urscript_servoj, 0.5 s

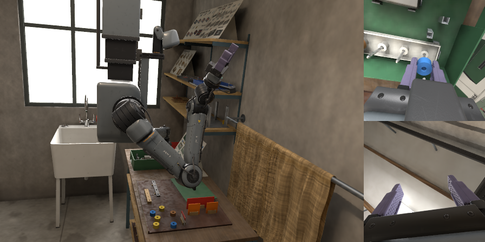R joints 42 7 -21 136 49 -5 -39, 394 -308 923, 26 -46 85, 53 80 27, 94. L joints 20 25 53 50 16 -82 24, 333 718 87, 0 0 -100, 99 12 0, 31. Torso joints 626. Base. Camera 25 -1283 914, 20 95 -25, 98 -19 8
servoj([0.7294, 0.1238, -0.3704, 2.3658, 0.8551, -0.0927, -0.6875]) # right
rq_move(0) # right
servoj([0.3523, 0.4419, 0.9309, 0.8752, 0.2707, -1.4299, 0.4243]) # left
rq_move(171) # left
set_torso([0.626])
set_base([0.000, 0.000, 0.0000])

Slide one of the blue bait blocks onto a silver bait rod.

servoj([0.3754, 0.4584, 0.9445, 0.7649, 0.2512, -1.3426, 0.4314]) # left
rq_move(255) # left
set_base([0.000, 0.000, 0.0001])
